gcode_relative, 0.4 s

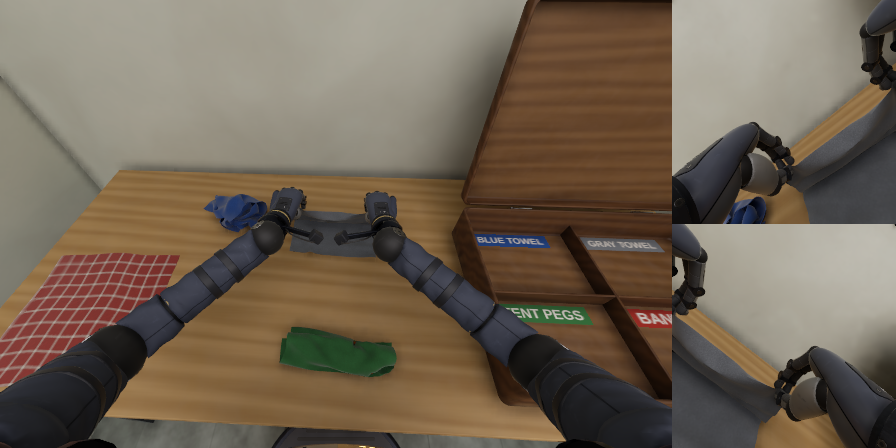R 650 -96 100, 53 -1 -85, 85 3 53, 0, tips 16 41 122, 23 54 124, 6 53 124, -10 43 56, -22 42 51. L 665 103 100, 53 -7 -84, -83 15 -53, 0, tips 15 -42 123, 23 -54 125, 6 -53 124, -10 -43 56, -22 -42 51. Base. Head 0 50. Camera 127 0 671, 64 0 -77, 0 -100 0

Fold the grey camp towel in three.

T1 G91 G1 X-23.0 Y1.4 Z-16.2 A0.0 B-1.0 C0.0 S0.0
T2 G91 G1 X-22.6 Y0.8 Z-15.9 A0.0 B-0.8 C0.1 S0.4
